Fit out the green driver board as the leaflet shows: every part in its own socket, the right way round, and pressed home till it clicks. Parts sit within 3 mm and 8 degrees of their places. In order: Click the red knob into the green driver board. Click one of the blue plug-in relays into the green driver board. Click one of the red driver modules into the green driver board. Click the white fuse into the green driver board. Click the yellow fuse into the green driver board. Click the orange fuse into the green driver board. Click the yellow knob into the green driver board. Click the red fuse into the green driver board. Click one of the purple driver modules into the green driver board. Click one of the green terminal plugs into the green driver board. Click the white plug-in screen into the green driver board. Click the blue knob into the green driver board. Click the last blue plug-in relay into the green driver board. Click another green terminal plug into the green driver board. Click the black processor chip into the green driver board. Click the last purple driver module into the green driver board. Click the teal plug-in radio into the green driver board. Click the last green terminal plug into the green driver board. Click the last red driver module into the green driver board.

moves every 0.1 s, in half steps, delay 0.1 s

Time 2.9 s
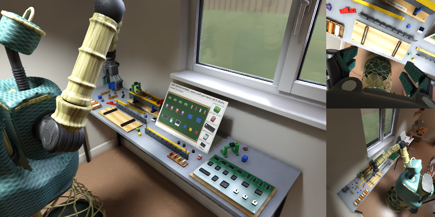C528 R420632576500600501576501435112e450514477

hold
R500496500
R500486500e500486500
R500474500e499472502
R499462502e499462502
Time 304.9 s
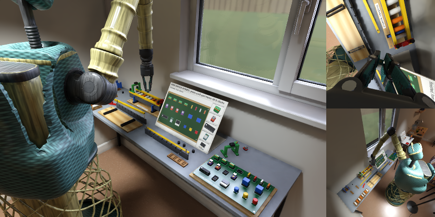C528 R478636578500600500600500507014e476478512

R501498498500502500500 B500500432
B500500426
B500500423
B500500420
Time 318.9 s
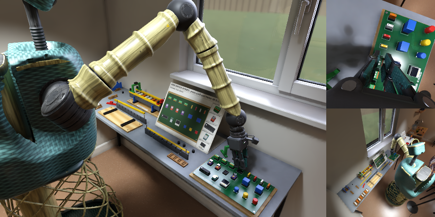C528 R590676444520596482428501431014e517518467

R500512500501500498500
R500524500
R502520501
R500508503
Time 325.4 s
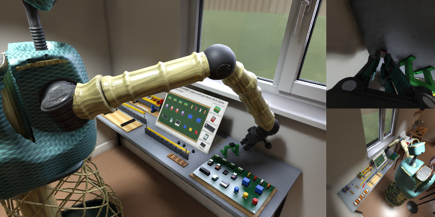C528 R614685492487584552408510461012e544551427

hold
hold
R494480488
R489460475498494499500
R479442458493480493500
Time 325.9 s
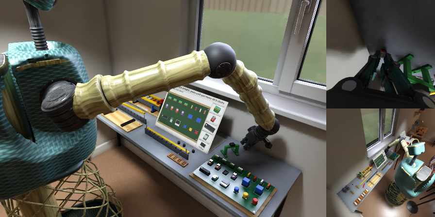C528 R613683490487584552408510461012e544550426

R468438449489468487500
R466450455485458487500
R467466461482452487500
R468472466484450488500
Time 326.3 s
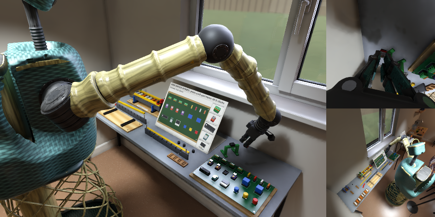C528 R607671480483589541422514438012e539536422

R468468462484450491500
R469460458485450494500
R469458455485450497500
R467462456484450498500
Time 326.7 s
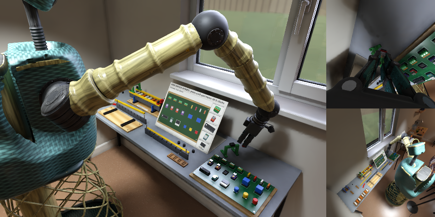C528 R600664472478594525451511414012e535526425

R462474457484450501500
R455492467485450504500
R448514477485450507500
R443534486487450508500
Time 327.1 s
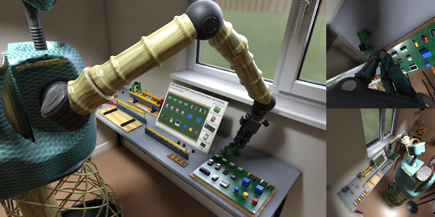C528 R591660464472596505486501401012e530519428

R439546488489450509500
R442542478492450511500
R447532464492448514500
R456518451494450515500
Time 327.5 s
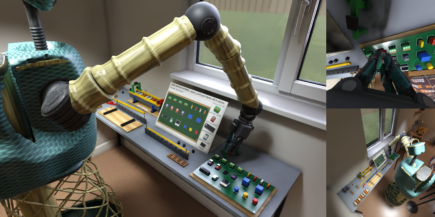C528 R579669459466593486524494403012e530521435

R464508444495452516500
R471502444497456518500
R479502448497462518500
R488506459498470516500e510512483
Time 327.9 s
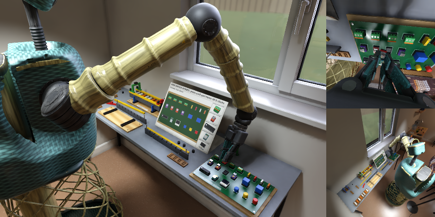C528 R572671447463588472556497417012e531522434

R497510470499476512500e512518487
R506514482500484507500
R510514493499492504500
R508510499
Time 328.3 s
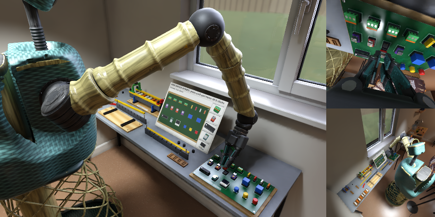C528 R572674441461585465568502427012e533525431

R504504501
hold
hold
R499514502
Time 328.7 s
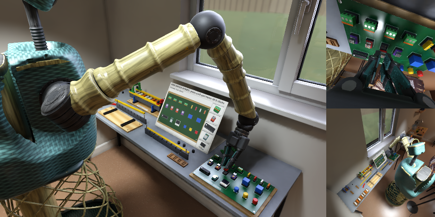C528 R573675441460585465569502427012e534527432

R500524500
R501520498
R503508500
R499502502
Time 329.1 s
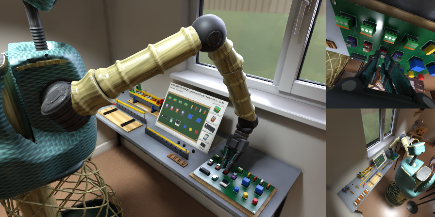C528 R573678441460585464569502427012e535530432

R498504503
R494504501
R494504498
R496504495
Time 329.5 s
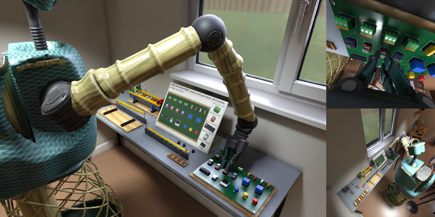C528 R573679441461585464569501427012e535530433

R498508493
R498516496
R497522498
R497522498
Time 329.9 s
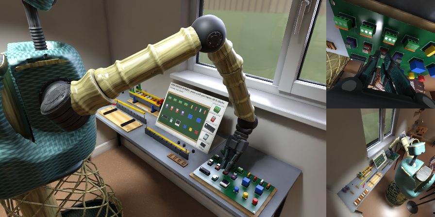C528 R573679441461585465569502427012e536530432

R495520496
R497506498
R500494500
R500492500
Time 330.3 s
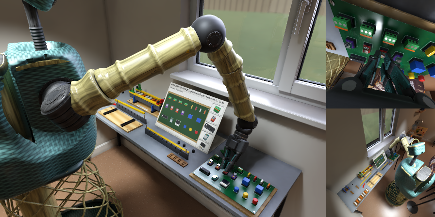C528 R573679441461585465569501427012e535530433

hold
hold
R500492500499500502512
hold
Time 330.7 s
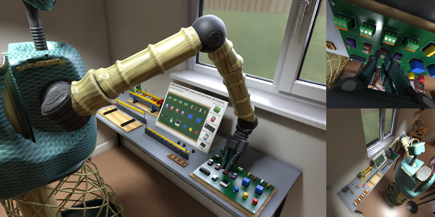C528 R573679441461585465569502427012e535530433

hold
R499498502
hold
hold
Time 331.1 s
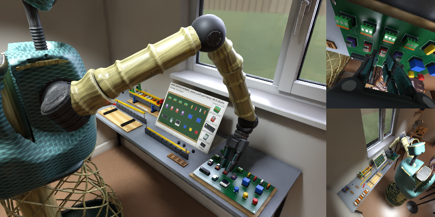C528 R573678441460585464569502427024e535530433

hold
R499482502504500495500
R499464502508500489540
R500448500516500482540
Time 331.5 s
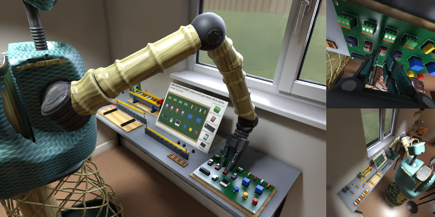C528 R573676442462586466569501427024e535528432

R500442500521500478540
R500438503522500476540
R500440503523500475540e455426433
R500440503523500475532e453432431
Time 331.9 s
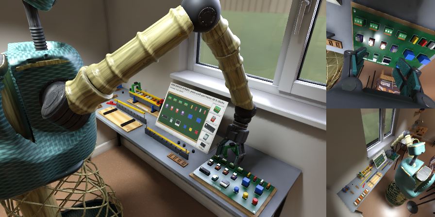C528 R573664442478595480569501428091e527512422

R502440501522500476500e451438435
R502444501518500479500e454448444
R500452503516500482500e459458451
R500468500512500487500e470472466
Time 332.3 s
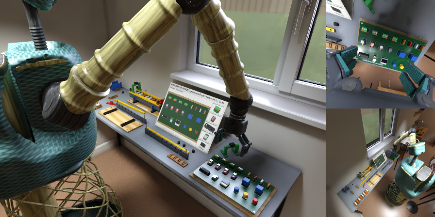C528 R573650442496600496569500428112e514497406

R500480500509500491500
hold
R502496501
hold
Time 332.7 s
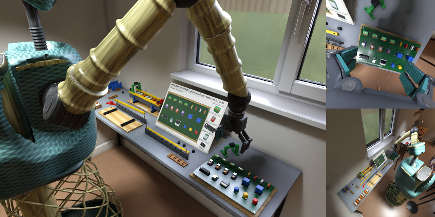C528 R574648442500600500569500428112e512494403

hold
R499500502
hold
hold
hold
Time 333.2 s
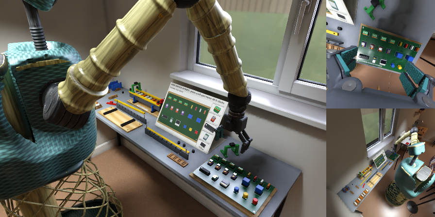C528 R574648442500600500569500428112e512495403

hold
hold
hold
hold
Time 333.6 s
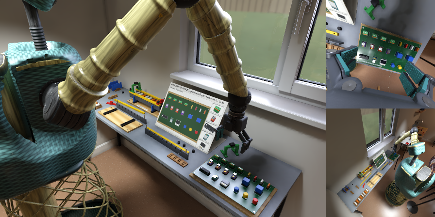C528 R574648442500600500569500428112e512495403

hold
hold
hold
hold
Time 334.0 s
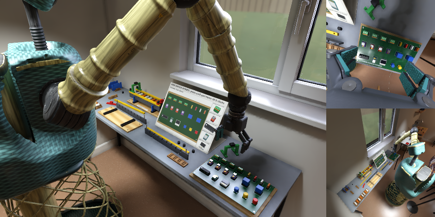C528 R574648442500600500569500428112e512495403

done
